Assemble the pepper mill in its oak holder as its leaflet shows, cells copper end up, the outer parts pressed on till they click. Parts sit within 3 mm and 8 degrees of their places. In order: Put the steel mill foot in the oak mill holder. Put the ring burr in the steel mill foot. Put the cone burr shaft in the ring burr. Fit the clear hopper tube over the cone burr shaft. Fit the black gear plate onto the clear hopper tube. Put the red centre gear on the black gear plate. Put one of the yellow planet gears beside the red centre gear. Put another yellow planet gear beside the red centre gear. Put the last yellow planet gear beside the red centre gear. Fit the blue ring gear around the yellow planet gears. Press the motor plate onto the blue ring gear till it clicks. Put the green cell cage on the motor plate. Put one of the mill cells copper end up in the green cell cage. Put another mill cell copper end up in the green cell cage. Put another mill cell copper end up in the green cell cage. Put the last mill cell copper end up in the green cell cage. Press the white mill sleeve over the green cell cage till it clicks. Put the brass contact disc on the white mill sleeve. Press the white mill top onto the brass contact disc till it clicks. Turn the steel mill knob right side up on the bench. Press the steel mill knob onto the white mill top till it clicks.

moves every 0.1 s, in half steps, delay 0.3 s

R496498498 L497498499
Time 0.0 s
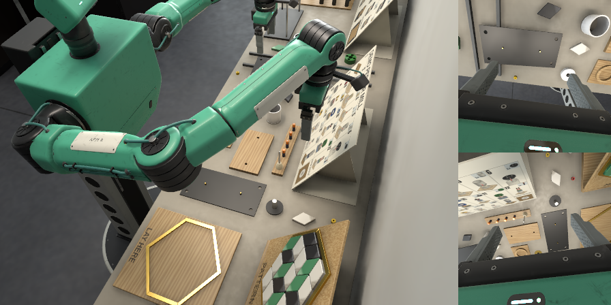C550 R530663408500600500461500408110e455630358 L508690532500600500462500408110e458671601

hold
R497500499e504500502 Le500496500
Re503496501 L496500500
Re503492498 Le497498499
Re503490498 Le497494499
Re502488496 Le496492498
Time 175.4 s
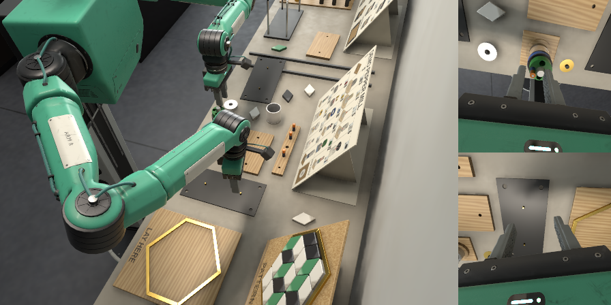C550 R481713401500600500484500401060e423637332 L471703474500600500464500407030e489661564

L591534438
L591534441497500499500
L590534444
L585538447
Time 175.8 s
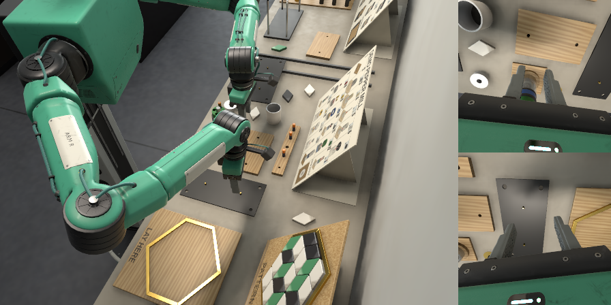C550 R482713401500600500484500401060e423637332 L488710463500600501464501407030e490661554

L576538452e498500433
L556538465
L536536478
L514526492
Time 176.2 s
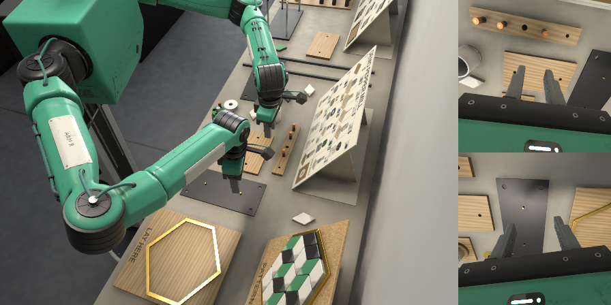C550 R482713401500600500484500401060e423637332 L509718449499600500464500407030e491662541

hold
L499498503
hold
L498500501
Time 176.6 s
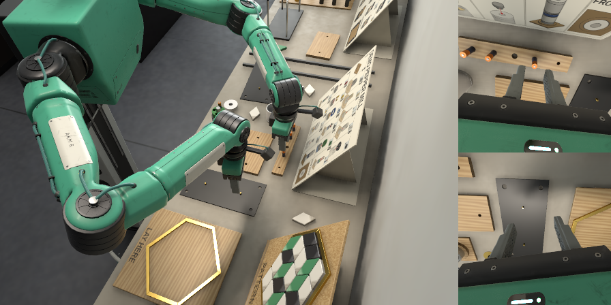C550 R482713401500600500484500401060e423637332 L517726444499600500464500407030e490663533

L498516501
L499532503
L499534503
L497526502
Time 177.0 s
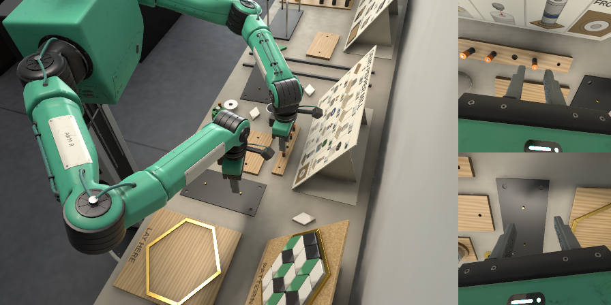C550 R482713401500600500484500401060e423637332 L518726444500600500464500407030e490663533

L496512500
hold
hold
L499498503500500500470
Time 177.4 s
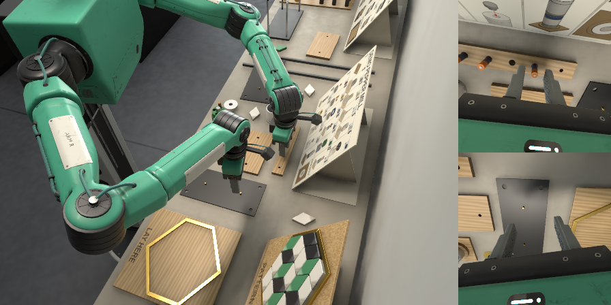C550 R482713401500600500484500401060e423637332 L518733443500600500464500407030e488667532

hold
hold
hold
hold
hold
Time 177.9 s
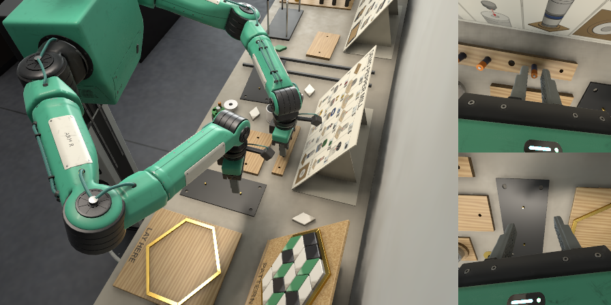C550 R482713401500600500484500401060e423637332 L518733443500600500464500407021e488667532

hold
hold
L498496504
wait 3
L497476502
L493452504
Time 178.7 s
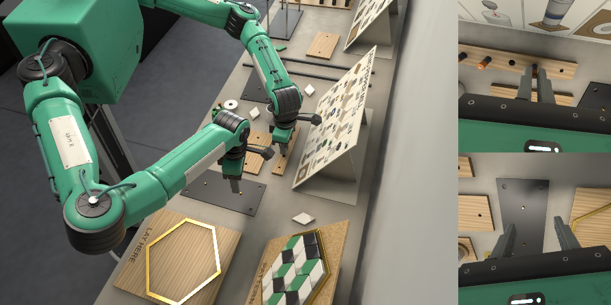C550 R482713401500600500484500401060e423637332 L518733444500600500464500407009e488667532

L484430508e514468515
L469422515e514466522
L447426524e511474533
L427436534500500500500e508484542
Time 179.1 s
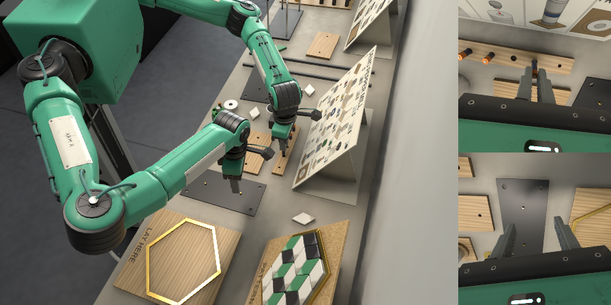C550 R482713401500600500484500401060e423637332 L517727444500600500464500407009e489665533

L418446542e505490546
L414450544
L413454545
L408456545
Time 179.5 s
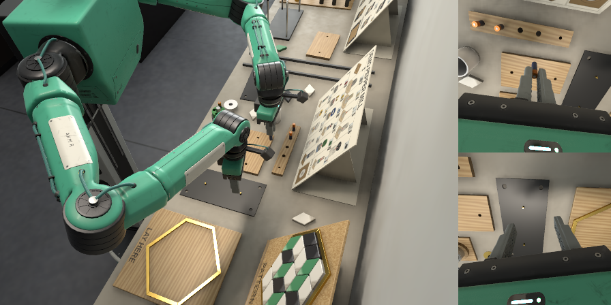C550 R482713401500600500484500401060e423637332 L505713449501600499464500407009e492660540

L408456545
L411458546
L411458546e501484525
L414462544e508458521
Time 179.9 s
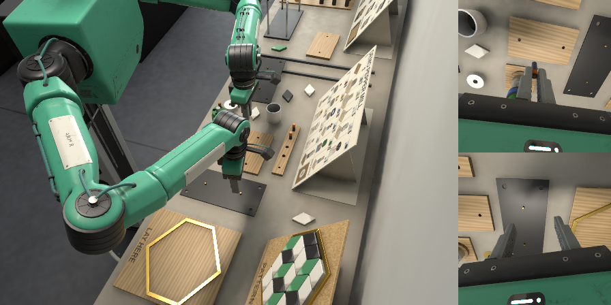C550 R482713401500600500484500401060e423637332 L487703458501600499464500407009e492658550

L426476537e508462516
L441494527e502488511
L465512515
L485520507
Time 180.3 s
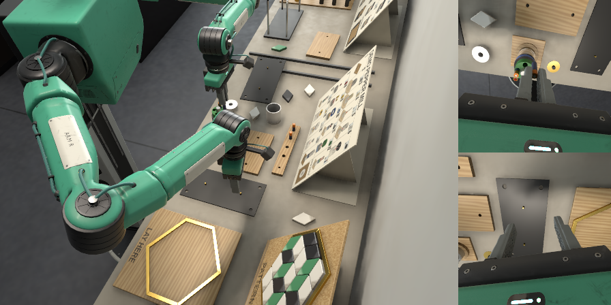C550 R482713401500600500484500401060e423637332 L470695467501600499464500407009e492654556

L497522502
L498520501
L498518501
L498512501
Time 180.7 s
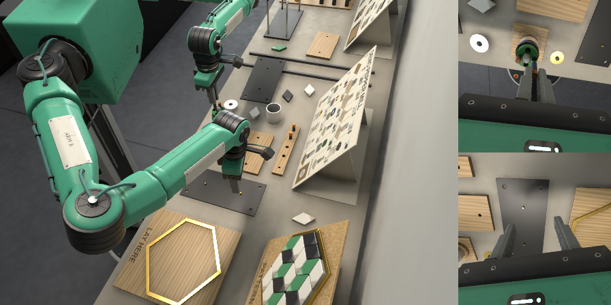C550 R482713401500600500484500401060e423637332 L464698469500600500464500407009e492654557

L497506502
hold
hold
hold
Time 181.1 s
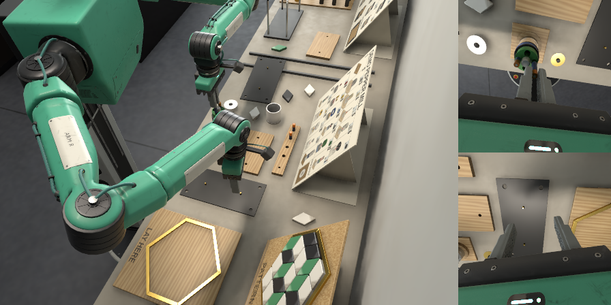C550 R482713401500600500484500401060e423637332 L464701469500600500464500407009e492656557

L499502503
L499506503
L499506503
hold
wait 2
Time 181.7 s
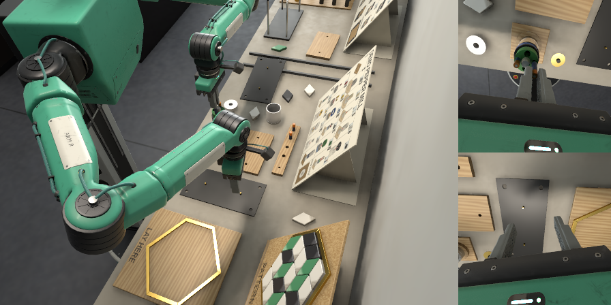C550 R482713401500600500484500401060e423637332 L464702469500600500464500407009e491657557

L497500502
L497502502
L497502502
hold
hold
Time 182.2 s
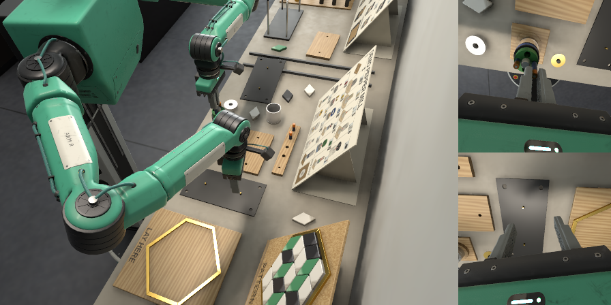C550 R482713401500600500484500401060e423637332 L464703469500600500464500407009e491657557

L497508502
L498518504
L498520504
L497516502
L498508501
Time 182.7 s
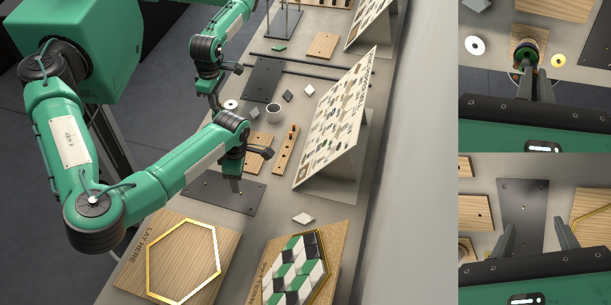C550 R482713401500600500484500401060e423637332 L464704469500600500464500407009e491658557

hold
hold
hold
L498498504500500500515
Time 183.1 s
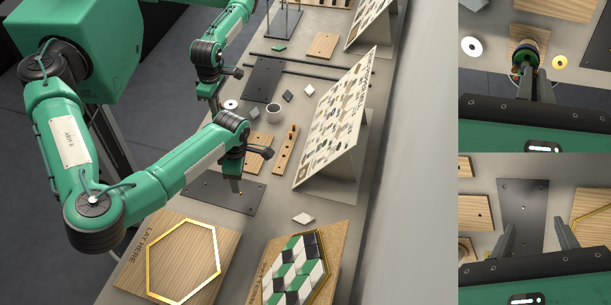C550 R482713401500600500484500401060e423637332 L464707469500600500464500407009e490660558

L497498502500500500506
hold
hold
L499500503
hold
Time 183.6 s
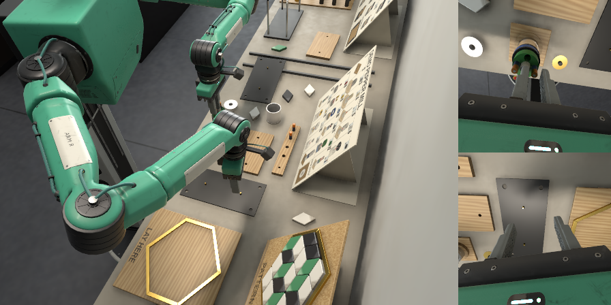C550 R482713401500600500484500401060e423637332 L464707469500600500464500407024e490660558

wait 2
L510480501
L529466498500500500515
L562482494
L587512493
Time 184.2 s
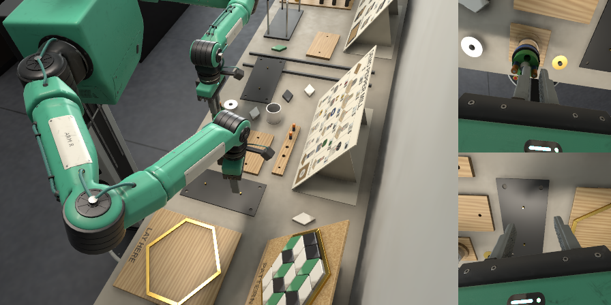C550 R482713401500600500484500401060e423637332 L464707469500600500464500407015e490660558

L605530491e500494512
L612534491
L613536493
L611538492
